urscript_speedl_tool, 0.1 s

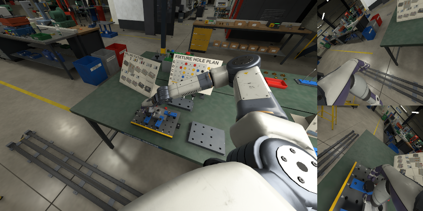R -67 542 440, 1 100 -1, -86 1 51, 44, tips 15 17 124, 24 76 125, 6 77 125, -10 41 65, -22 40 58. L -579 280 24, 0 100 0, 47 0 -88, 96, tips 15 12 123, 21 -106 124, 4 -106 125, -13 -107 122, -28 -104 102. Base. Head -28 47. Camera 1497, 0 73 69, 100 0 0

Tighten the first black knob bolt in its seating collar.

speedl(in_tool([0.006, -0.003, -0.007, -0.03, -0.01, -0.83]), a=5) # right
rq_move(137) # right
set_thumb([0.000, 0.000, 0.000]) # right
set_index([0.000, 0.000, 0.000]) # right
set_middle([0.000, 0.000, 0.000]) # right
set_ring([0.000, -0.011, -0.005]) # right
set_little([0.000, 0.000, 0.000]) # right
speedl(in_tool([0.000, 0.000, 0.000, 0.00, 0.00, 0.00]), a=5) # left
rq_move(0) # left
set_thumb([0.000, 0.000, 0.000]) # left
set_index([0.000, 0.000, 0.000]) # left
set_middle([0.000, 0.000, 0.000]) # left
set_ring([0.000, 0.000, 0.000]) # left
set_little([0.000, 0.000, 0.000]) # left
set_base([0.000, 0.000, 0.00])
set_head([0.00, 0.00])
